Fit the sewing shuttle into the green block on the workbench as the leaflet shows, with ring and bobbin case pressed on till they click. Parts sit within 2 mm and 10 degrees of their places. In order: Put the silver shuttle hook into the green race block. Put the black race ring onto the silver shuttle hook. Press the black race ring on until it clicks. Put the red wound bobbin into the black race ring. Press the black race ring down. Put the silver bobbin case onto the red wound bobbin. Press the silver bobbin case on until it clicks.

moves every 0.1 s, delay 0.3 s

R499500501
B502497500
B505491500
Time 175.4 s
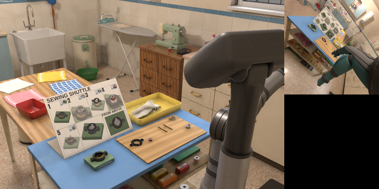C524 R597625480500600500434500575081t513490603i518589604m503589605e563596408

R500500502 B511481499
B517471498
B523461498
B527453498
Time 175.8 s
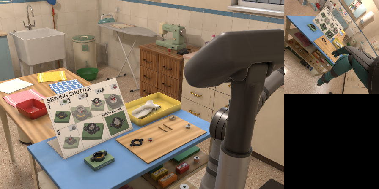C524 R598624483500600500434500575081t513490603i518589604m503589605e564596412

B530447497
B533442497
B535438497
B537436497
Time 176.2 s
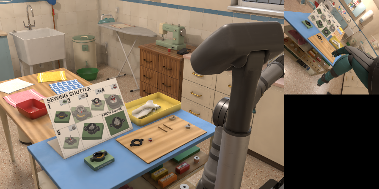C524 R605625503500600500434500575081t513490603i518589604m503589605e571596431

B536437497
B535439497
B533443497
B530448497
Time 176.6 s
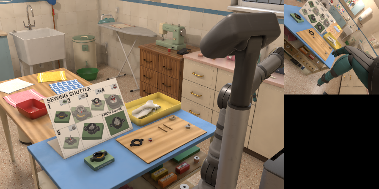C524 R615625530500600500435500576081t513490603i518589604m503589605e581596458

B526455498
B522463498
B517472499
B510482499
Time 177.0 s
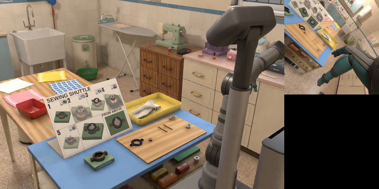C524 R624625553500600500435500576081t513490603i518589604m503589605e589596481

B504492500
hold
hold
hold
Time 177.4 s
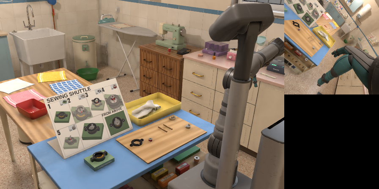C524 R628625562500600500436500577081t513490603i518589604m503589605e592596490

hold
hold
R499501502499501500500
R498503504497503501500
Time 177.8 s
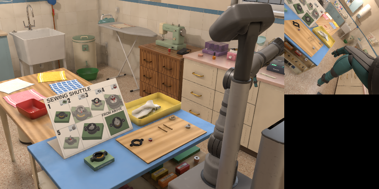C524 R628625561500600500436500577081t513490603i518589604m503589605e592596490

R497508508493505502500
R495512513489509503500
R493517518485513503500
R491522523481517502500
R487526528478520501500
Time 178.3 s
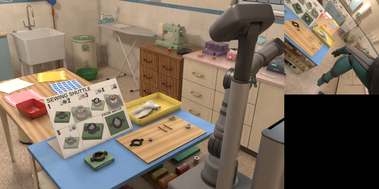C524 R627626562498600496438503579081t513490603i518589604m503589605e593596492

R484531533476524499500
R479534538476527497500e504509533
R474538542477530494500e499511537
R469541546479532490500
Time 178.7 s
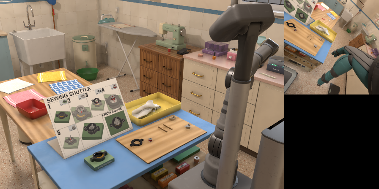C524 R624634569493596474455520587081t513490603i518589604m503589605e596598499

R464543548482534486500
R459545549486535483500
R453546550491535481500
R447546550497534479500
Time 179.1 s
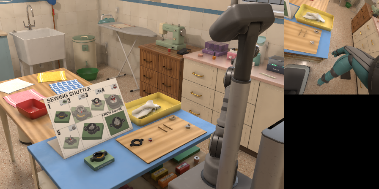C524 R615646582487587452488547588081t513490603i518589604m503589605e596602512

R443545549502532478500e470524534
R440544546508530478500e466525529
R438541542513527480500e464525525
R437538538517524482500e462525519
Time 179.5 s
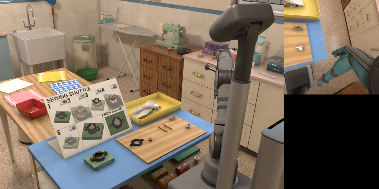C524 R599662599485584448534553578081t513490603i518589604m503589605e587610526

R436533533520520485500e462524514
R438529528521517488500e463523510
R442525522521513491500e466520506
R448521517520510494500e470517504
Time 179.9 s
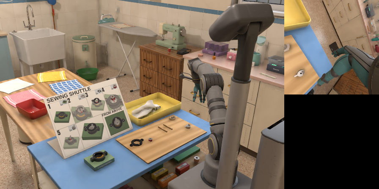C524 R578676613492593464567531567081t513490603i518589604m503590605e575619533

R455517513517507496500
R463513509514505498500
R473509506510504499500
R484505503507502499500
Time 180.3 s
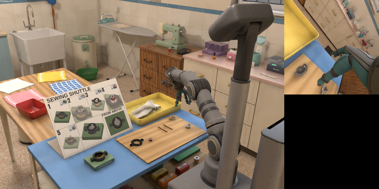C524 R559685621499599488579508561081t513490603i518589604m503590605e564625535

R493502501503501500500
hold
hold
hold
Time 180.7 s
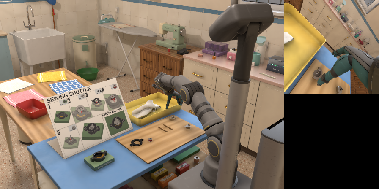C524 R550688624500600500582500558081t513490603i518589604m503590605e560628535

hold
R500507495500501500500t500503501i500497501m500496500
R500515491500502500500t500509501i500491501m500491500
R499523489500503500500t500512501i500489501m500488500
R500526491t500512500i500488500m500488500
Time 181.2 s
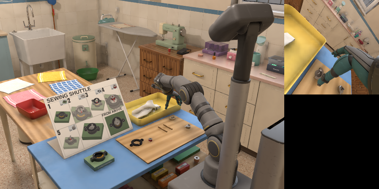C524 R550688623500600500582500557081t513490603i518589604m503589605e560627534

R500523494500502500500t500504500i500499500m500499500
R500517497t500516500i500490500m500494500
R500509499t500504500i500497500
Rt500512500i500493500m500495500
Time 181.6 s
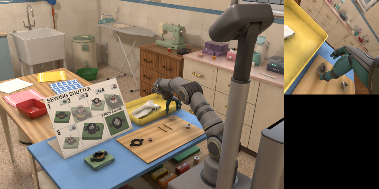C524 R550696620500600500583500555061t513503605i518576606m504576605e558627534

Rt502524495i500484498m500489499
R500500500t500496500i500501500m500499500
hold
Rt499484501i500509500
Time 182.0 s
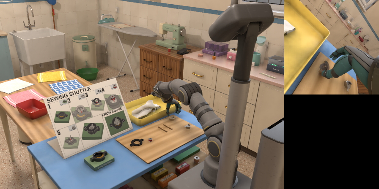C524 R550698620500600500584500555040t513516605i518568606m504571605e558628534

hold
hold
R500501500
R500503500
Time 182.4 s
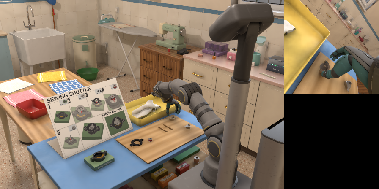C524 R550699620500600500584500555051t513508605i518571605m503571605e558628534

R500505500
R500507500
R500507500
R500507500
R500507500500501500500
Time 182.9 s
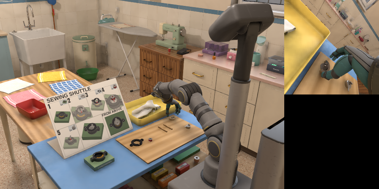C524 R550700620500600500584500555052t513507604i518572605m503572605e558629534

R500507500
R500507500
R500507500
R500507500
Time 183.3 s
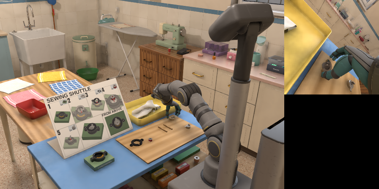C524 R550702620500600500584500554052t513507604i518572605m503572605e557630535

R500507500
R500507500
R500500500
R500499500
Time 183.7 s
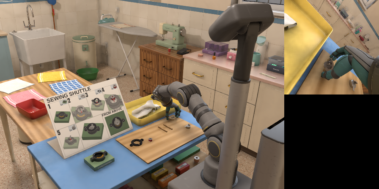C524 R549705620500600500584500554052t513507604i518572605m503572605e557631535

hold
Rm500501500
hold
hold
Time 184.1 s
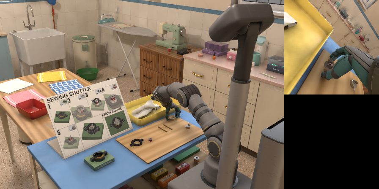C524 R549705620500600500584500554052t513507604i518572605m503572605e557631535

R501498501500501500500
R502497501
R502497501500502500500
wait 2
R500500500
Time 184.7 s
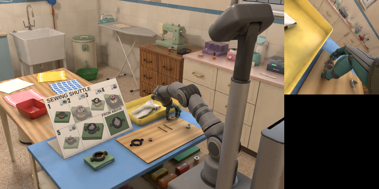C524 R550704620500600500585500553053t513507604i518572605m503573605e557631535

hold
Rt500505500i500495500m500495500
hold
Rt500505500i500495500m500495500
Rt500505500i500495500m500495500
Rt500504500i500495500m500495500
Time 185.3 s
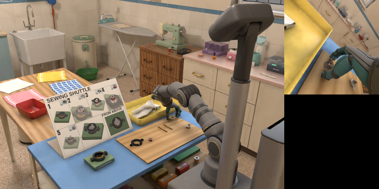C524 R550704620500600500585500552049t513508604i518570605m504570605e557631535

Rt500504500i500495500m500495500
Rt500499500i500501500m500495500
Ri500501500m500495500
Rt500502500i500499500m500501500
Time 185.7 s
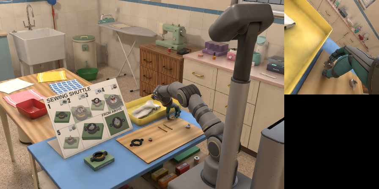C524 R550704620500600500585500552038t513513604i518564605m504564605e557631535

Rt500508499i500495499m500500499
Rt500509499
Rt500506500i500496500
Rt501506500i500496500m500498500
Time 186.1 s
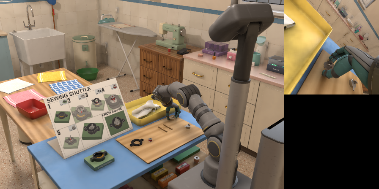C524 R550704620500600500585500552038t513513605i518563605m503563605e557631535

Rt501507499i500495500m500497500
R500495500t501508499
R500486500t501509499i499493499m500496500
R497474497500497500500m500496499
R493463492500492500500t501510499
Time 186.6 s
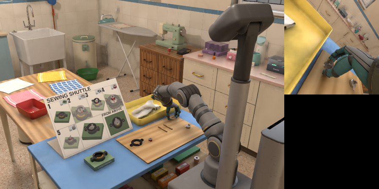C524 R550704620500600500585500552036t513514605i518563605m503563605e557631535

R487462485500486500500i500493499
R482469480500481500500t500511498
R477481476500478500500t500512498i500492499m500496499
R476491475500476499500
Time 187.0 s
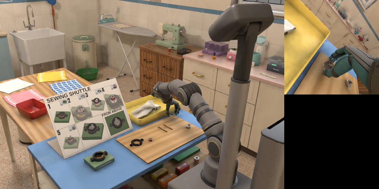C524 R548696619500600500582500557035t513514605i517563605m503562605e558624531

R475496475499476500500t501512498i500491498
R476499475499476500500
R476499475499476500500
R476500475500476500500
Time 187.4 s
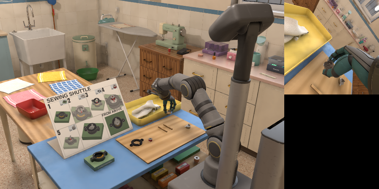C524 R541689611500600501565499576035t513514605i518563606m503562605e559614522

R476500475500476500500
R477500475500476500500
R476500475499476500500
R476500475499476500500
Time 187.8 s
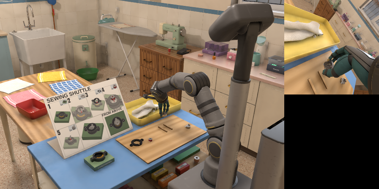C524 R533689602500600500541500591035t513514605i518562605m503562605e562608515

R476500476500476500500
R477500475500476501500
R476500475500476501500
R477500475499476500500
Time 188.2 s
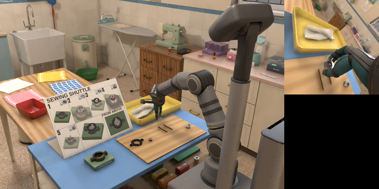C524 R525689593501600500514500599035t513514605i518562605m503562605e564605510

R476500475499476500500
R476500475499476500500
R476499476500476500500
R476500476500476500500
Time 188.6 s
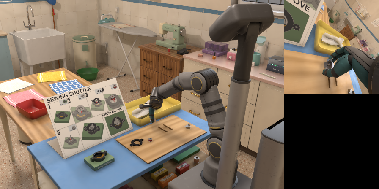C524 R517689585500600500486500599035t513514605i518562605m503562605e567602507

R477499476500476500500
R476500475500476501500
R481500480500481501500
R488500488499488501500
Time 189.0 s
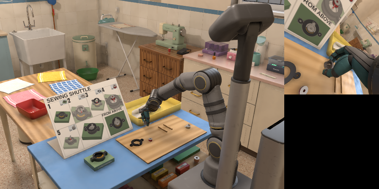C524 R509689576501600501459500591035t513514605i518562605m503562605e569601506

R496500495499495500500
hold
R500500500
hold
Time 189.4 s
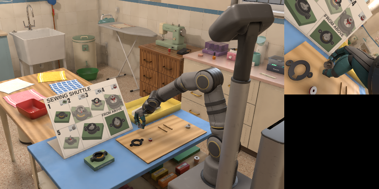C524 R503689570500600500441500581035t513514605i518562605m503562605e571601506

R496500496500496500500
R488500488500488500500
R481500481500481500500
R477500477500477500500
